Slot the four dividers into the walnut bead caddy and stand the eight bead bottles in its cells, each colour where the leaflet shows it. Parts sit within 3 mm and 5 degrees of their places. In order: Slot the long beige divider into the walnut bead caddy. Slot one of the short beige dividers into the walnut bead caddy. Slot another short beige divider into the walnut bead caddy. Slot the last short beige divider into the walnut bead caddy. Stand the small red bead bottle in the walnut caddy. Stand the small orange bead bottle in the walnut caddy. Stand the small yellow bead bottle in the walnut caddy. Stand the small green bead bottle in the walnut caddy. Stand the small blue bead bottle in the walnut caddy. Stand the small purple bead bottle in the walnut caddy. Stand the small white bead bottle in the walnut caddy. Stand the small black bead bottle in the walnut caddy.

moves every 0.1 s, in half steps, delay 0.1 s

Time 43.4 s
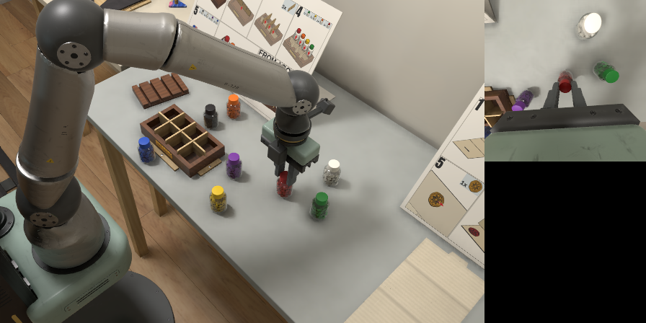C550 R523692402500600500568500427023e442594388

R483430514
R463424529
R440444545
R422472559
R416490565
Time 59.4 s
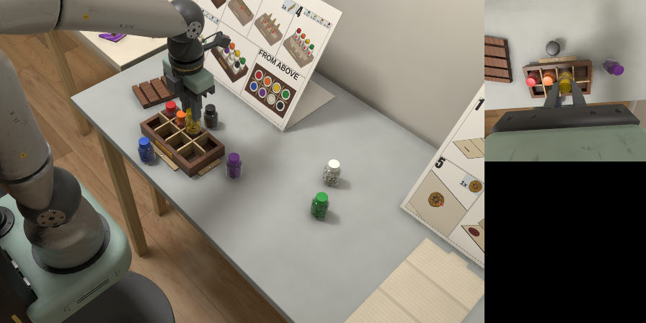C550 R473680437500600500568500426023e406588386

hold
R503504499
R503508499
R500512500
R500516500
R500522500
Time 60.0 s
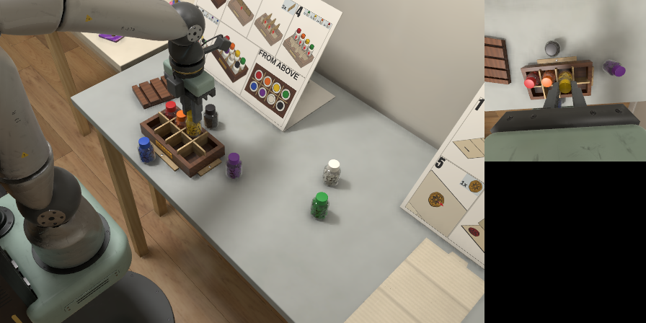C550 R473682437500600500568500426023e406588387

R500526500
R500526500
R500524500
R498516499
R500508500
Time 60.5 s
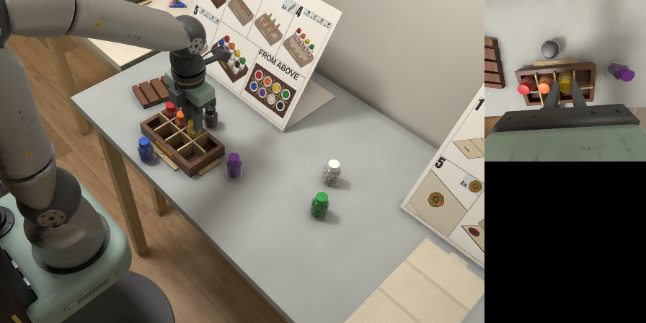C550 R473689437500600500568500426023e410588388

R500504500
hold
hold
R500502500500500500515
R500502500500500500510
hold
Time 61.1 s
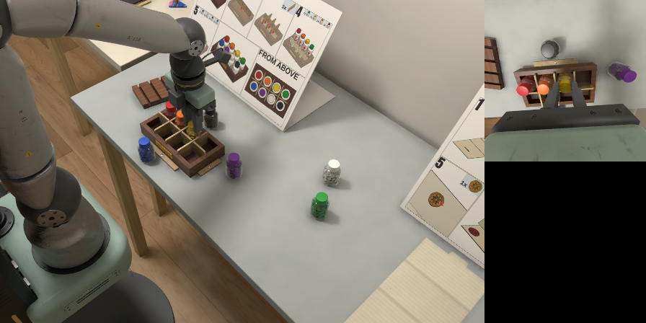C550 R473690437500600500568500426034e410588388

hold
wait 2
R500478500
R507458494500500500505
R535456476
R564466457
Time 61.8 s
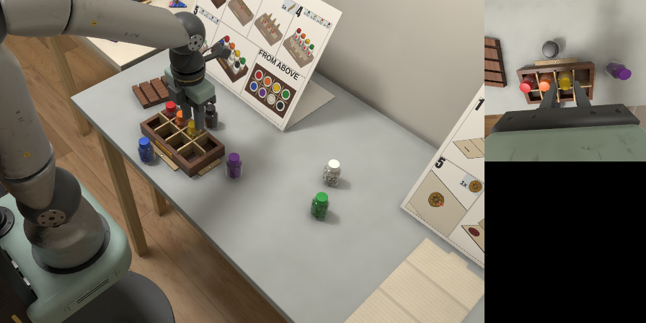C550 R473685436500600500568500426038e408588387

R580480446
R584494441
R587500439
R585500438498500499503
R585500440
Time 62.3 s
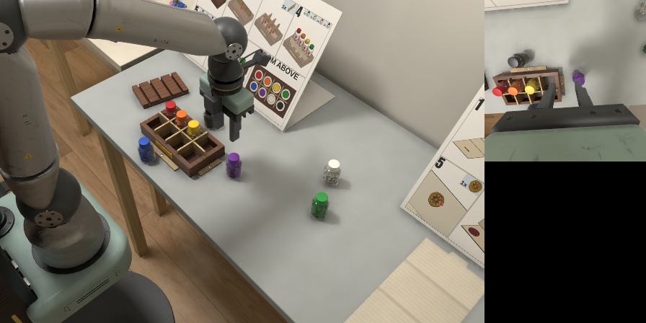C550 R494680422500600500568501426038e417588388

R586502440500500500505
R587502439
R587500439
R585500440
R585502440499500497503
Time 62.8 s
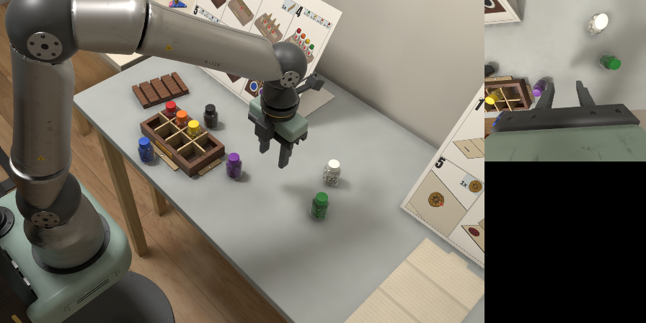C550 R518680405499600500568501426043e435592388

R581506442e565526483
R573512450
R554520463
R531524481
R513520491
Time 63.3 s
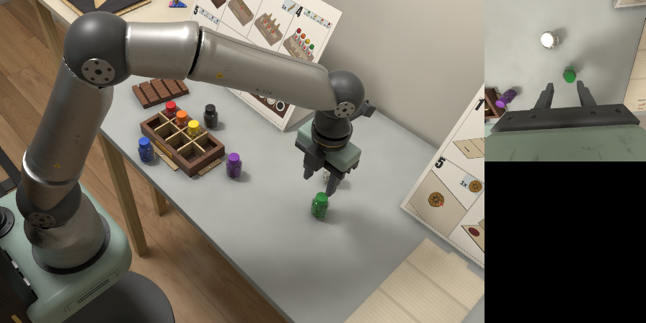C550 R539683390500600500568500427046e452599384

R503516497
R499508502
R499504502
hold
hold
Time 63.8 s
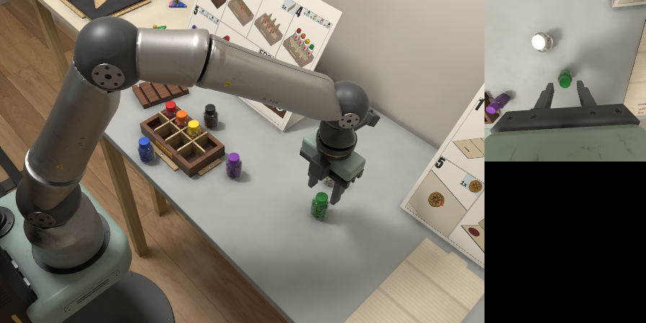C550 R540686389500600500568500426046e454600384

R498506499
R497514501500500500495
R498522499
R500522500500500500492
R500516500
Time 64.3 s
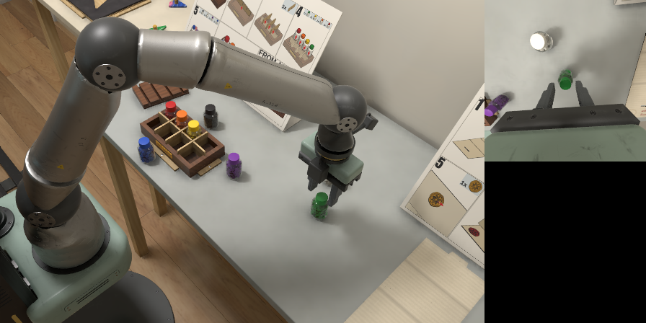C550 R540689389500600500568500427041e455600384

R500510500
hold
R500502500
R500500500500500500467
hold
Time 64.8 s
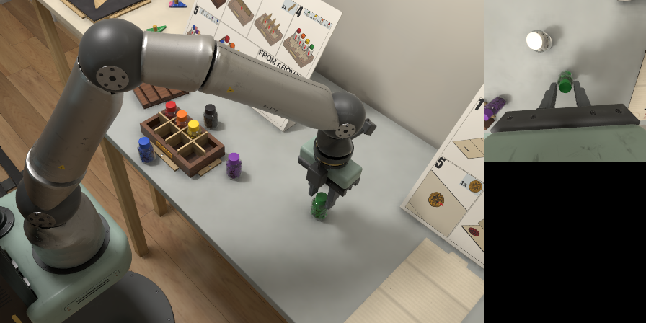C550 R540692389500600500568500426033e456601384

R500500500
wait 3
R500480500
R497458503
R484436510
R471426520
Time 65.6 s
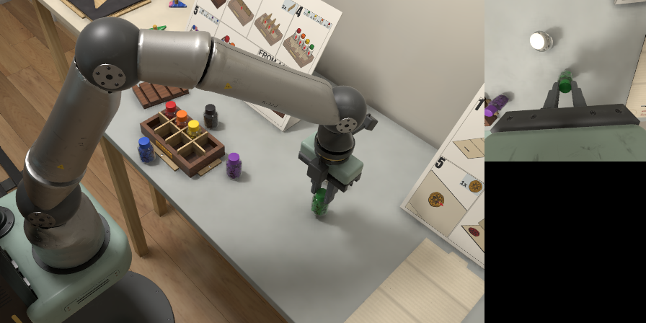C550 R540687389500600500568500426023e454600384

R448440533
R428466546
R418486555
R418496555
R418500555
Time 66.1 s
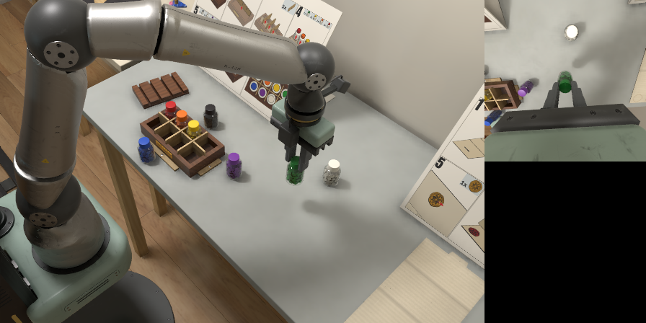C550 R524675400501600500568499426023e437592387

R415500556
R415498556
R416498554
R416500554
R418502555
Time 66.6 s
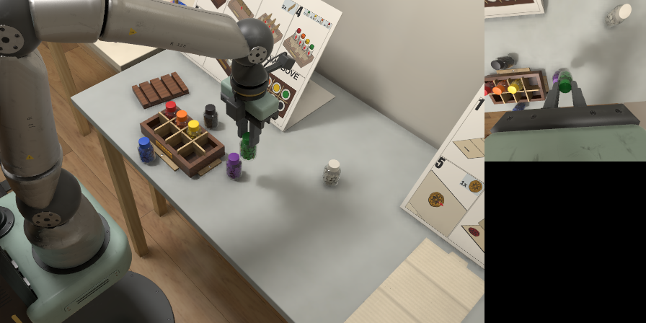C550 R501675415501600500568499426023e419588387

R423504553
R431508545
R450514532
R472520518
R488518508
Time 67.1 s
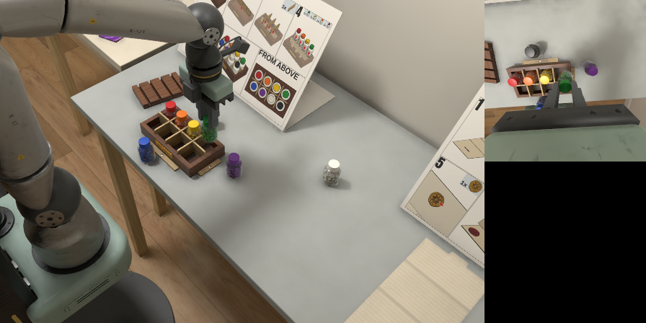C550 R481677428501600500568499427023e407588386

R497514503
hold
R500502500
hold
hold
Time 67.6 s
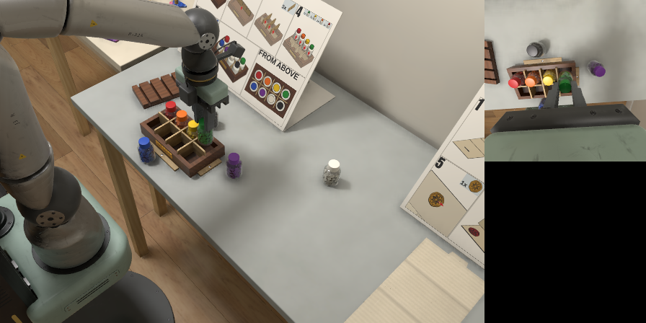C550 R480680429500600500568500426023e408588386

R500504500
R500508500
R500512500
R500516500
R502524501
R500528500
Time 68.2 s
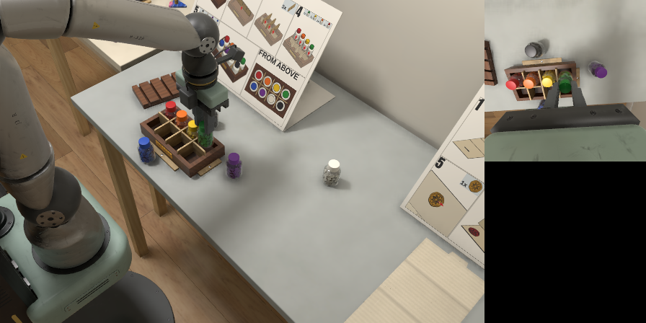C550 R480683429500600500568500426023e409588387

R500526500
R500520500
R500516500
R500510500
R500504500
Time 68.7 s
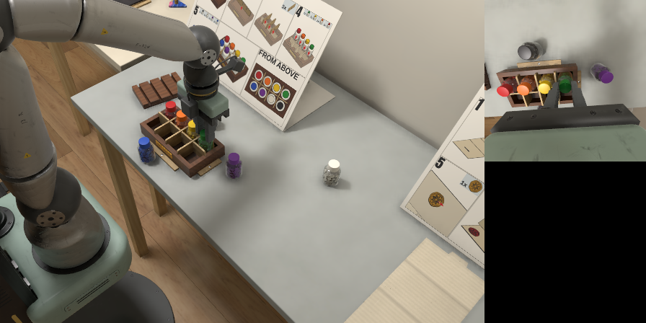C550 R480689429500600500568500426023e412588388

hold
hold
R500502500500500500514
R500502500500500500510
hold
hold
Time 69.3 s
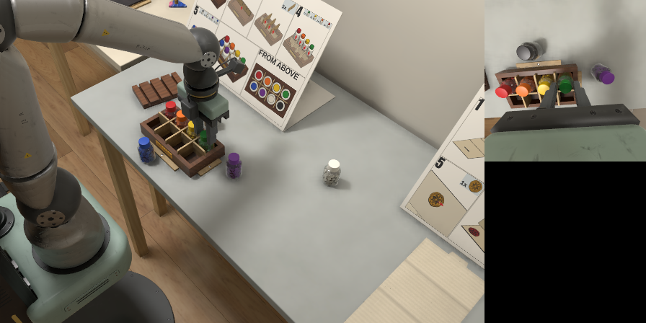C550 R480690429500600500568500427033e412588388

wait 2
R498478499
R492460499500500500505
R462458496
R430464494500500500505
R407478491e405508477
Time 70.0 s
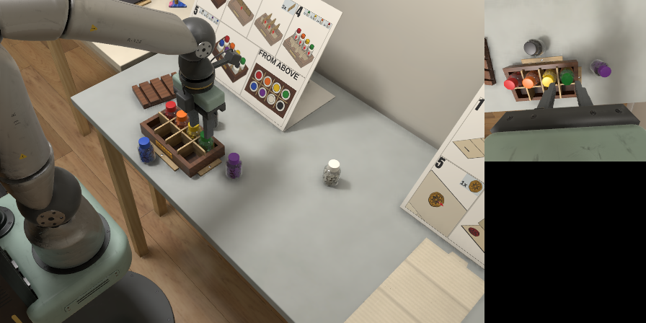C550 R476683429500600500568500427038e405588386

R408492489e410512475
R442498493e453508472
R479500497e498502475
Re519498478
Re523498479
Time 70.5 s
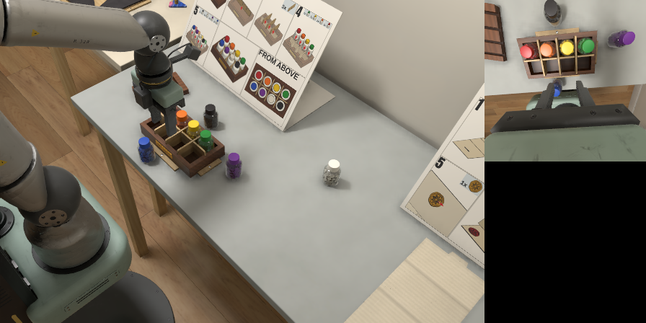C550 R459680427501600500568500426043e389590378

Re521498479
Re521498479
Re519500478
Re518500480
Re518502480
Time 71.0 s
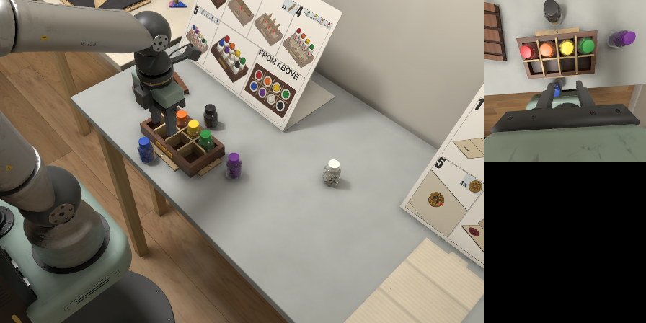C550 R459680427500600500568500427043e394589372

Re520502480
Re521502479
Re521502479
Re523502479
Re523502479
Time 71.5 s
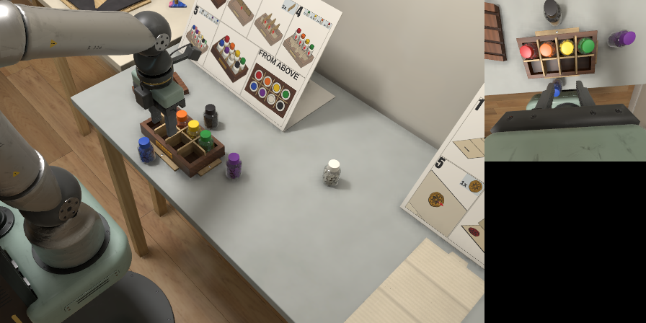C550 R459680427500600500568500426043e400590366

Re523504479
Re525504479
R499500502500500500503e526506477
R472504498e513510466
R439510494e501514450
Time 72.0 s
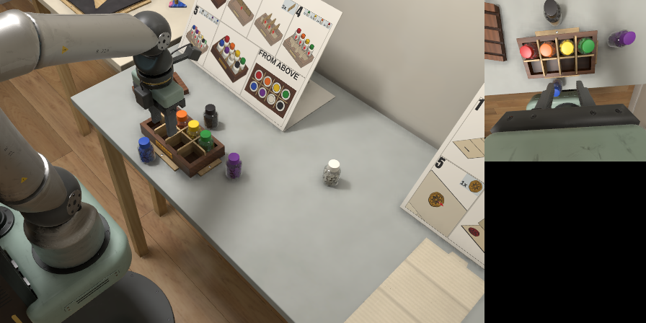C550 R459680427500600500568500427046e406591360

R436518491e498512455
R459524494e507508475
R481522498e510504492
R494518499
R497510501
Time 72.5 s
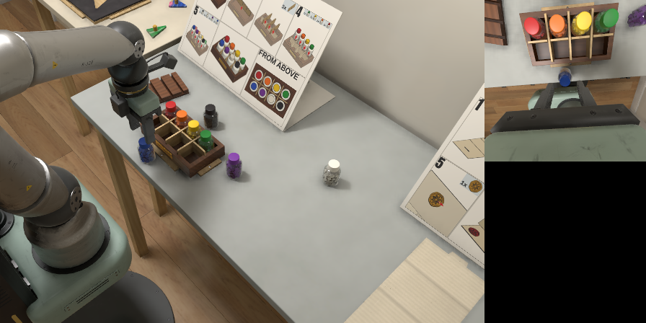C550 R447685426501600500568499426046e408593351

R500504500
hold
R500500500
hold
R500506500
R502514501500500500495
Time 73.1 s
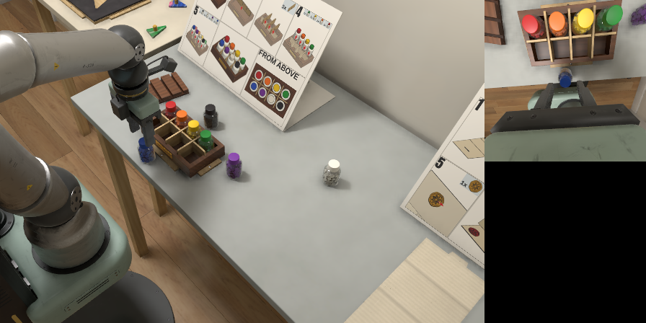C550 R446686426500600500568500426046e408593352

R502520501
R500522500500500500493
R500518500
R500510500
R500504500
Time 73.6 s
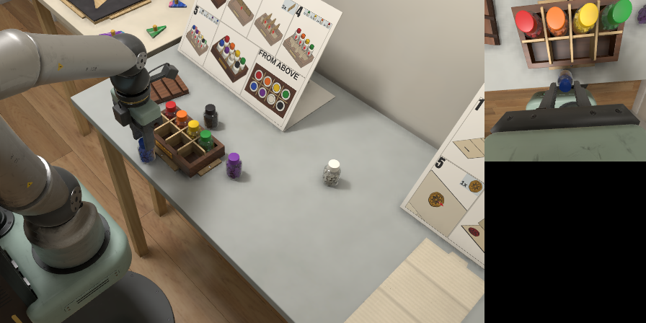C550 R446691426500600500568500426033e408592355

hold
hold
R500500500500500500467
hold
hold
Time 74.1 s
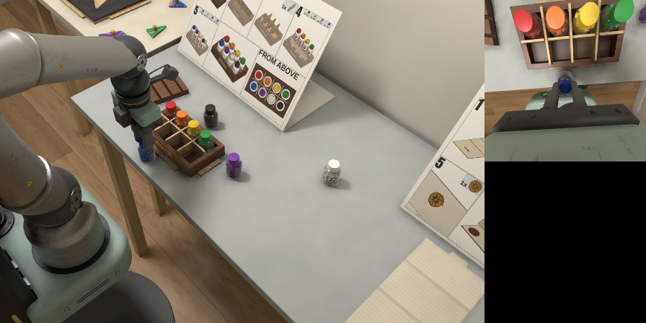C550 R446692426500600500568500426023e408592355

hold
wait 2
R500478500
R501454503
R503434517
R508428536
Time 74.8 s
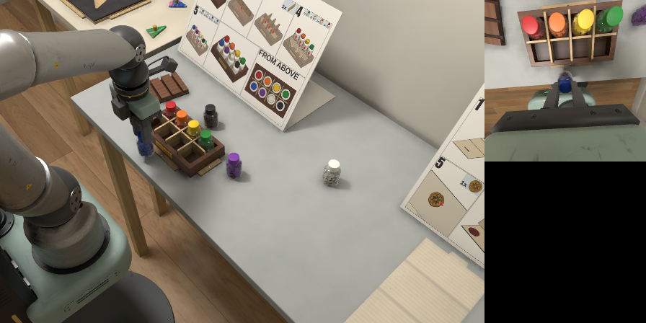C550 R447685427500600500568500426023e408593353

R515452564
R518484581
R516506571
R510512546
R504514524
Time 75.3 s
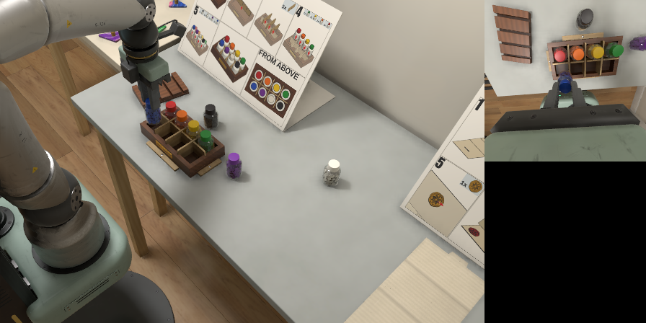C550 R450677443500600499568499426023e410589367

R501514507
R500508500
hold
hold
R500504500
R502508501
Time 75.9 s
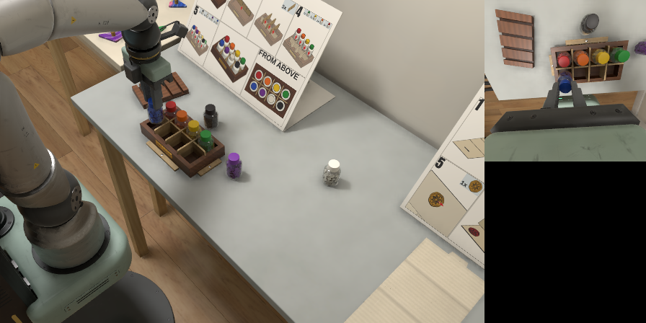C550 R451680446500600500568500426023e411588371

R502514501
R500518500
R500522500
R501526498
R500526500
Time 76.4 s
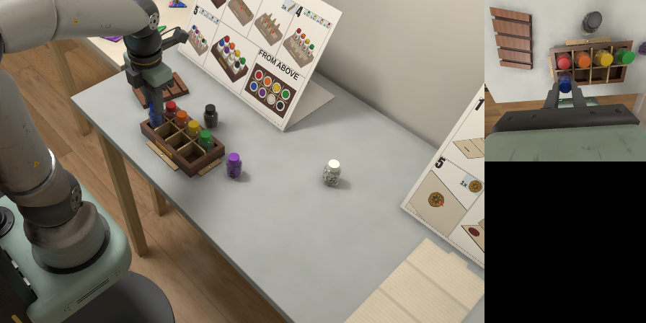C550 R451684446500600500568500426023e411588374

R500522500
R500516500
R500510500
hold
hold
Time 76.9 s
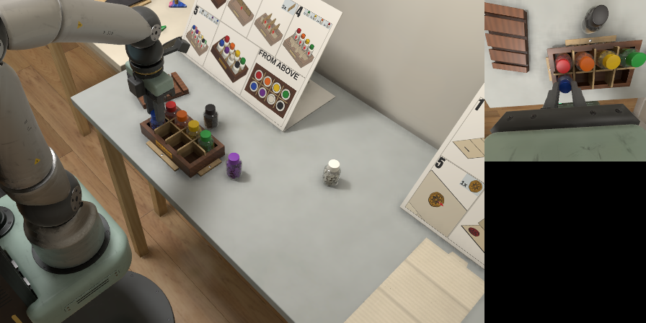C550 R451689446500600500568500426023e411588377

R500502500500502500515
R500502500500502500510
hold
hold
hold
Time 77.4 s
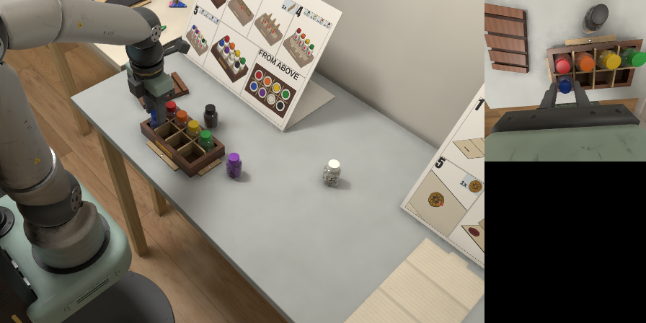C550 R451690446500600500567500426033e411588377

hold
R500480500
R506460496500500500503
R530458478e503504470
R557464462500500500503e505504474
R573478450
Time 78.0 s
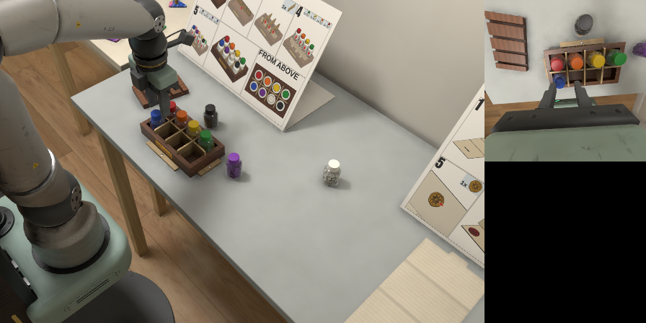C550 R456682442500600500567500426039e411588372

R581492447
R582500445
R582500445500500500505
R583500443
R582502445
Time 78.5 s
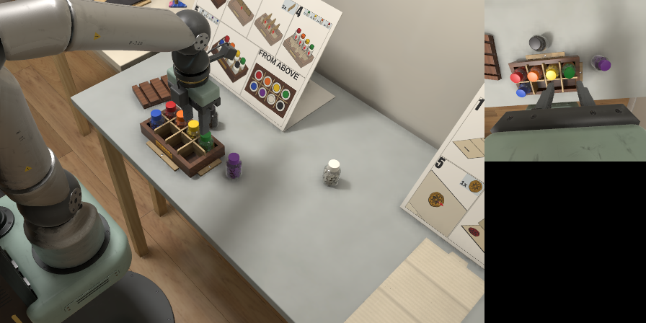C550 R478680427499600501567501426044e412588374

R576508449
R566514457
R546520471
R527524484499500497505
R510520492
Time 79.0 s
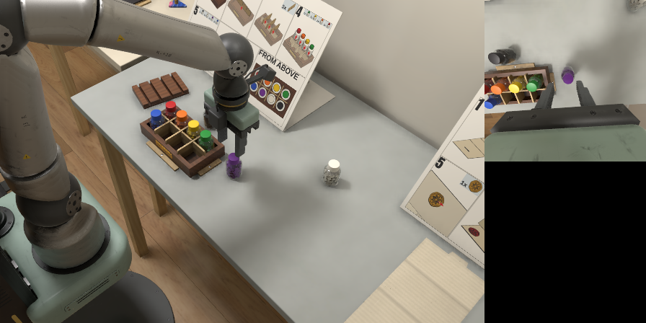C550 R495684416500600500567501426044e417588387

R503516497500500500497
R500508500
hold
hold
hold
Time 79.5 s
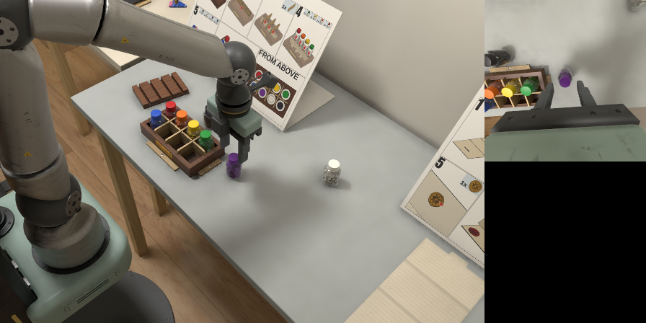C550 R496686415500600500567500426046e418588391

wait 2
R500508500
R500516500500500500495
R499522502
R499522502500500500493
R500516500
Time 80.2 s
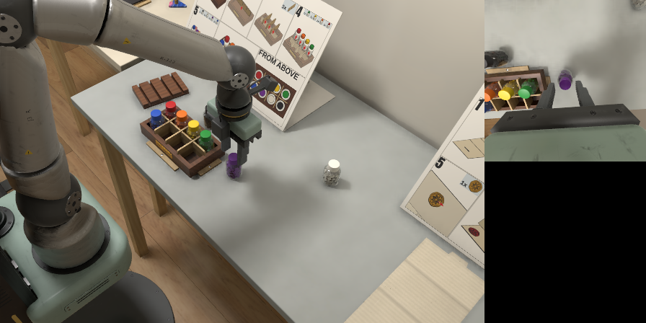C550 R496689415500600500567500426041e419589393

R501510498
hold
hold
R500500500500500500467
hold
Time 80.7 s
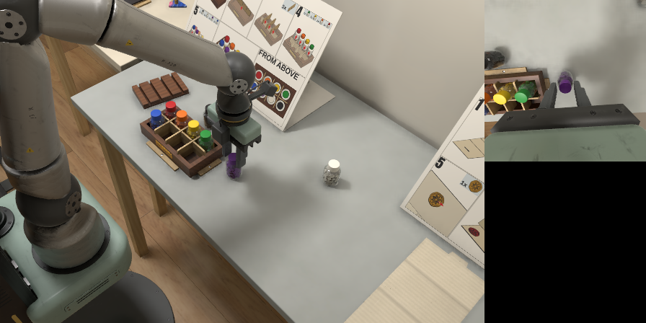C550 R496692415500600500567500426033e420589394

hold
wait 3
R500480500
R499458502
R494434504
R482420510
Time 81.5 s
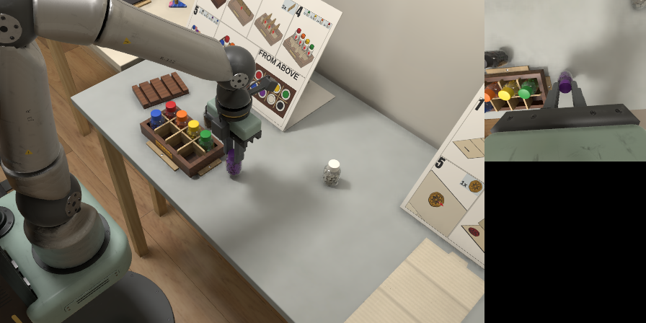C550 R496687415500600500567500426023e418588391

R458430525
R433454540e478502422
R419478547e485506432
R416492550
R412500552
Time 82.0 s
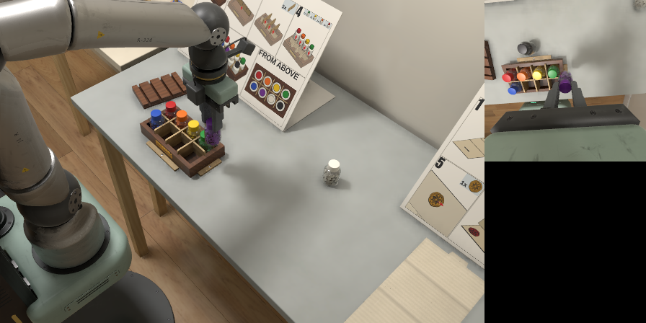C550 R482672423500600500567500426023e412589372

R413504551
R422510546
R433516540
R458526525
R482532510
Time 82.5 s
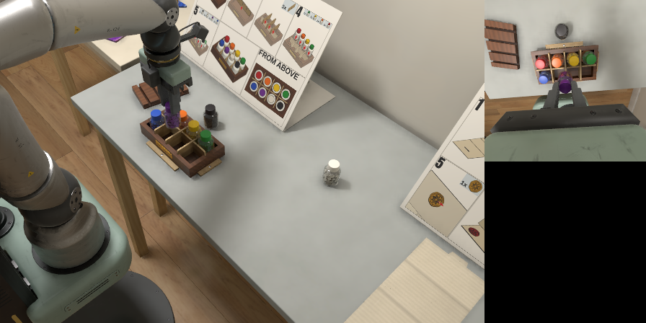C550 R460674436500600500567500426023e410589366

R497526503
R499516502
R500508500
hold
hold
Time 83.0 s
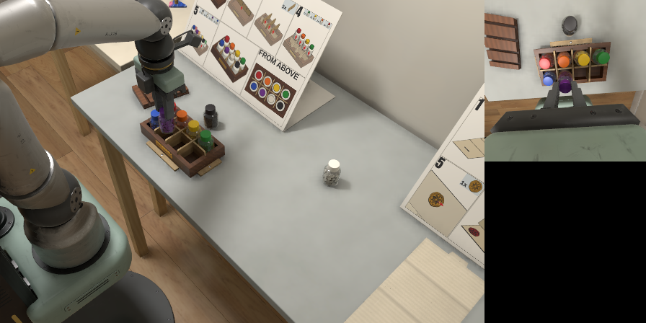C550 R458680438500600500567500426023e410589368

hold
R500502500
R500508500
R500514500
R500516500
R500522500
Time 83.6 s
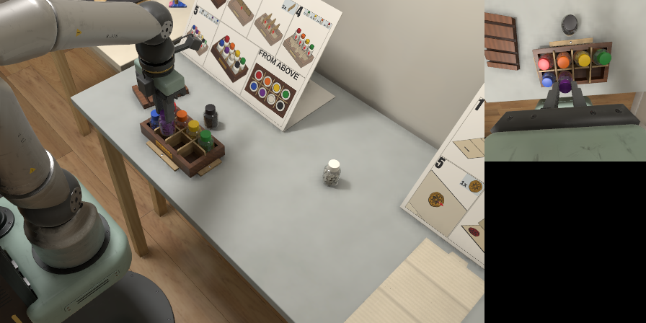C550 R458682438500600500567500426023e410589369

R500526500
R500526500
R500522500
R502516501
R500510500
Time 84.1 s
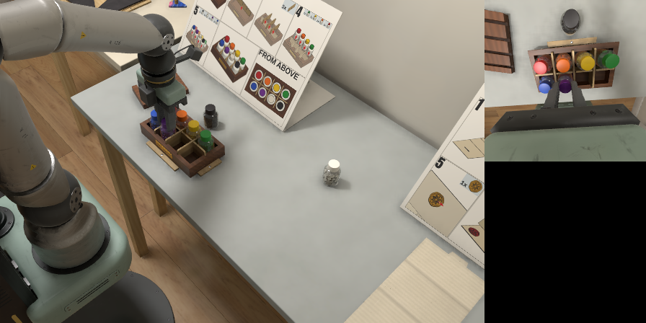C550 R458689438500600500567500426023e411588373

hold
hold
R500502500500500500514
R500502500500500500510
hold
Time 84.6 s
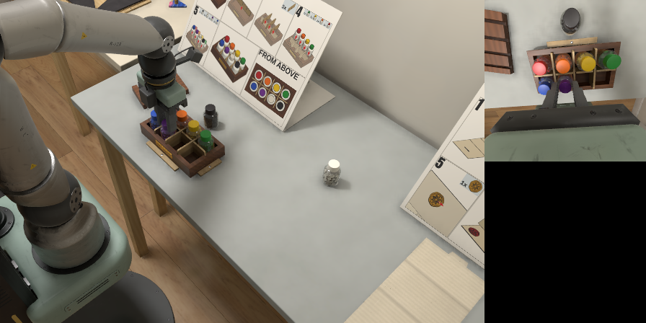C550 R458690438500600500567500426036e411588373

hold
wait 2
R501478498
R508458497500500500505
R541456488
R575466481
